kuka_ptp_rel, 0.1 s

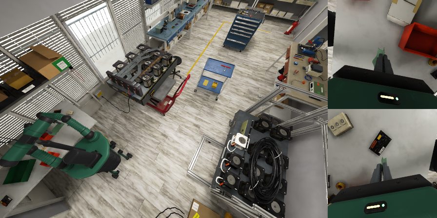R joints 10 44 47 57 -30 90 -71, 580 -84 1019, 0 0 -100, -99 -14 0, 8. L joints 3 37 33 63 -19 85 -56, 560 62 1019, 0 0 -100, 99 14 0, 3. Torso joints 547. Base. Camera -977 -395 2426, 27 -40 -88, -85 -53 -2

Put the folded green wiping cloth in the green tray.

R: PTP_REL {A1 -0.37, A2 0.05, A3 -0.07, A4 -1.17, A5 0.00, A6 0.95, A7 -0.27}
R: GRIP(7.9)
L: PTP_REL {A1 -0.30, A2 0.16, A3 -0.03, A4 -1.26, A5 -0.03, A6 1.06, A7 -0.13}
L: GRIP(1.8)
